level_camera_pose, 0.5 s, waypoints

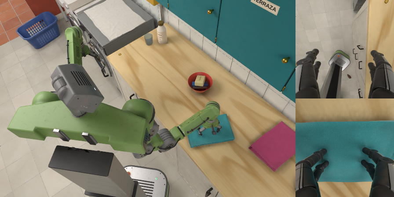R 200 1367 641, 0 100 0, -99 0 -14, 89, tips 18 -53 147, 18 53 147, -18 52 147, -18 -53 147. L -552 1099 1057, 0 100 0, 90 0 44, 126, tips 18 74 147, 18 -74 147, -18 -74 147, -18 74 147. Camera 1395, -11 83 55, 99 14 0
R550842410500600500401500486089t500500500i500500500m500500500r500500500 L362775514500600500590500544126t500500500i500500500m500500500r500500500

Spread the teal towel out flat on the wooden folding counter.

R529842425500600500417500444091i500501500m500502499
